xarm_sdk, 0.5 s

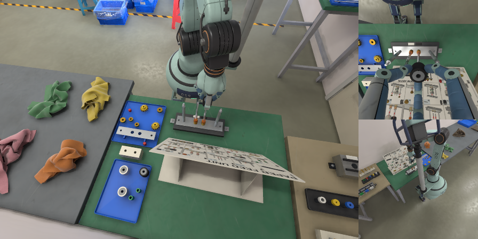R 257 97 974, 0 0 -100, 50 87 0, 31, tips 0 -23 146, 20 12 146, -21 12 146. Base. Camera 626 71 1484, -47 -11 -88, -18 98 -3
arm.set_servo_cartesian([256.8, 97.3, 974.1, 179.9, -0.2, 150.0])
arm.set_gripper_position(183)
arm.move_thumb(0.0, -22.5, 146.4)
arm.move_index(20.1, 11.6, 146.0)
arm.move_middle(-20.9, 11.8, 146.0)
base.move(0.0, 0.0, 0.0)

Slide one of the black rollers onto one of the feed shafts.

arm.set_servo_cartesian([256.2, 98.3, 925.5, 179.9, -0.1, 150.0])
arm.set_gripper_position(93)
arm.move_thumb(0.0, -13.8, 142.7)
arm.move_index(10.0, 5.7, 141.8)
arm.move_middle(-10.3, 6.2, 141.3)
base.move(0.1, -0.1, 0.0)
